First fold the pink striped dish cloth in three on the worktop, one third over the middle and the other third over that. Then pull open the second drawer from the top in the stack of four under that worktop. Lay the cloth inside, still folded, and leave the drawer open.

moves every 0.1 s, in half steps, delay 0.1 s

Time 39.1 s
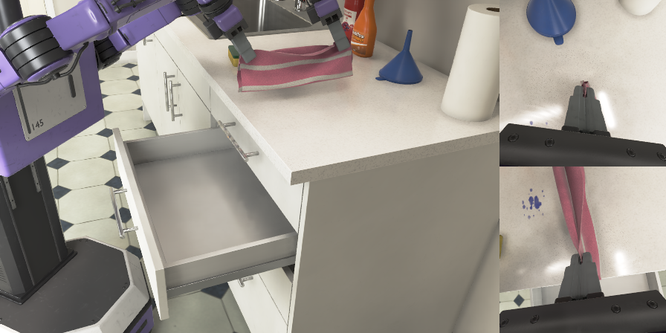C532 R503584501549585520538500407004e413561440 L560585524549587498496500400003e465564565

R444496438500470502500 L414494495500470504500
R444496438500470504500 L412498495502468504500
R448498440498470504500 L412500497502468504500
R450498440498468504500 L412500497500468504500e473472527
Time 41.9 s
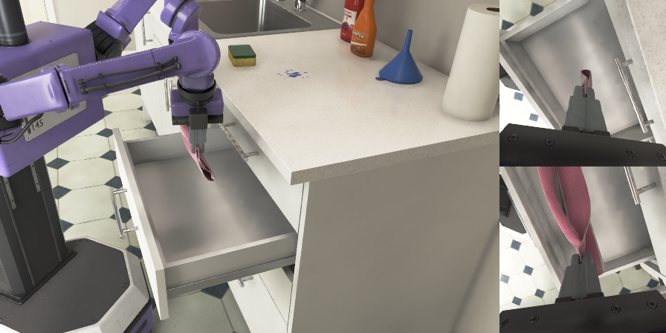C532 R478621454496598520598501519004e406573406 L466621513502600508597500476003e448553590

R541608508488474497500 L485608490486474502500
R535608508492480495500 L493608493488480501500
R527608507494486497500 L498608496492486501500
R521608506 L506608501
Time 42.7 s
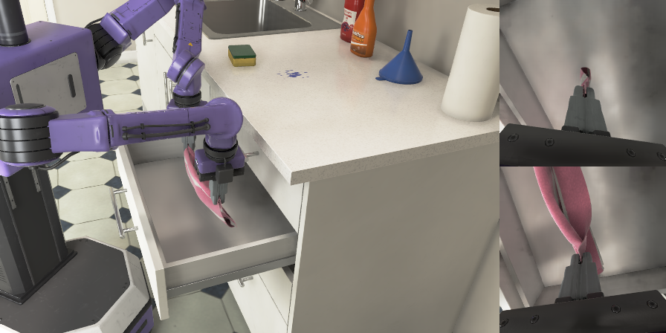C532 R487653457494599513595501533004e415587412 L466653512499600501599501490003e457561587

R467578488 L469578489
R448564480 L448566480e527514453
R438560477 L438560477
R436558475 L436558475
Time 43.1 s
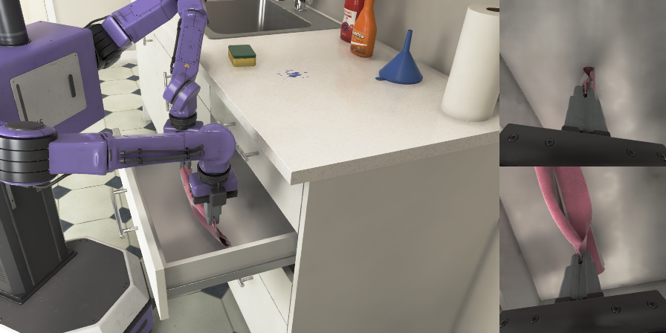C532 R481666454496599513595500532004e412594407 L460667510500600501599500490003e463565579

R436558477 L436558477
R436558477 L436558475
R438554477500500500531 L438554477498500500532
R448540482 L447538484
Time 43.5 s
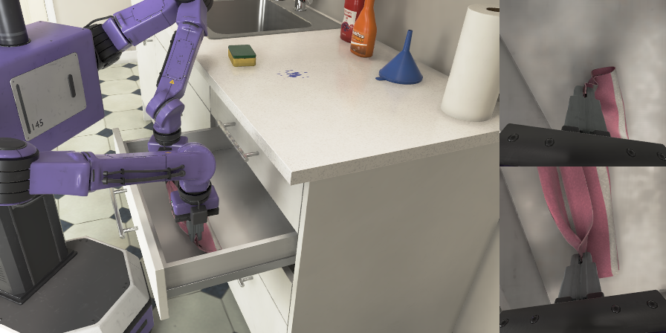C532 R471676451496599513595500532009e406597399 L450677506500600501599500490009e466567567

R461524486 L461522492e507508469
R477508491 L476508497e505508490
Le502504498
L496500502
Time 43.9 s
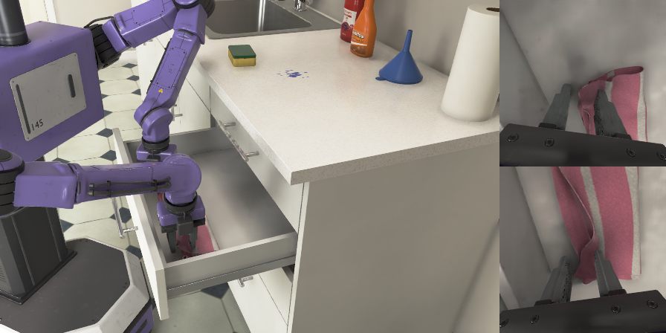C532 R466679449496599513595500532035e404598396 L445679505500600500599500490035e467568563

hold
hold
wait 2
R502472502500500500505 L502472500500500500504
R504444502500500500511 L504444500500500500511
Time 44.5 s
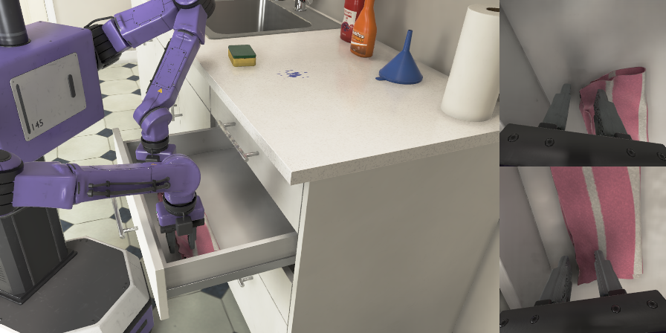C532 R466679449496599513595500532035e403598395 L445679505500600500599500490035e467567563

R510410505 L510412503e470456555
R513392507500500500507 L515394506500500500507e462456570
R521380508 L521380508e457460580
R527374511500500502507 L527374511500500500507e451462581
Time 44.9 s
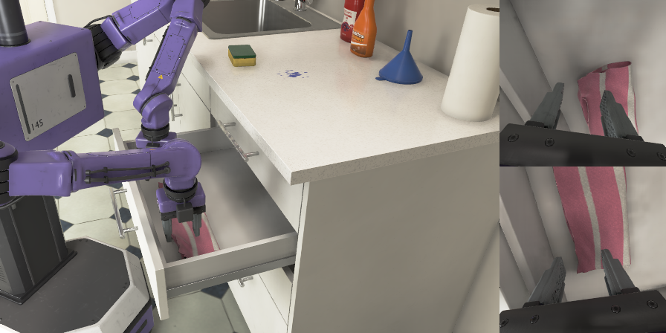C532 R467668449496599513595500532053e403593395 L446668506500600500599500490053e463562570

R531368511 L529368511e449468579
R529374513 L527374511e453474567
R521406510 L519406508
L512446505
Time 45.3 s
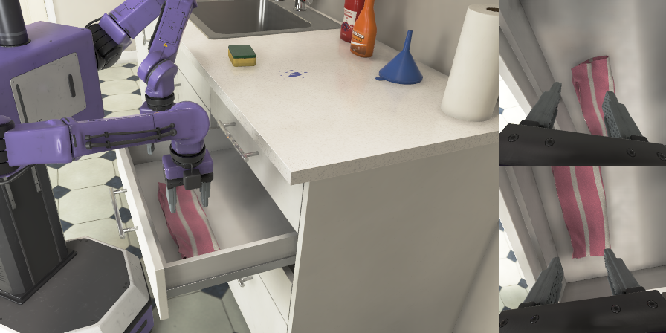C532 R472648451495599513595500532060e404583399 L450648507501600499599499490060e455557583

hold
R502496498
hold
L500500500
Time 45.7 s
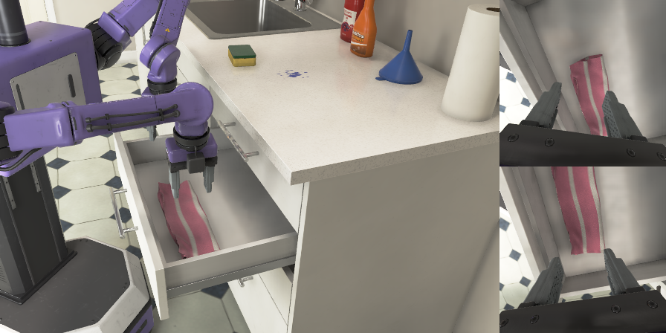C532 R473641451495599513595501532060e404580400 L452642508500600500599500490060e453555586

hold
hold
hold
hold
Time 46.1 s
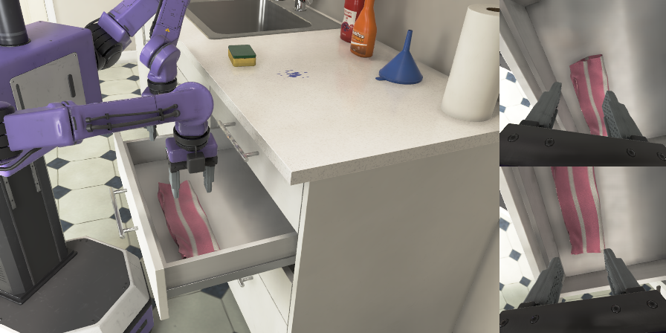C532 R473641451495599513595501532060e404580400 L452642508500600500599500490060e453555586

hold
hold
hold
hold
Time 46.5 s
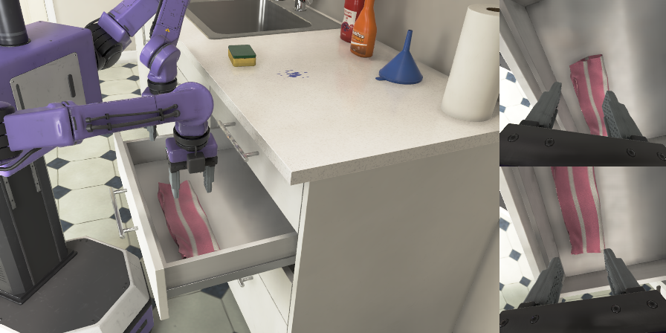C532 R473641451495599513595501532060e404580400 L452642508500600500599500490060e453555586

done
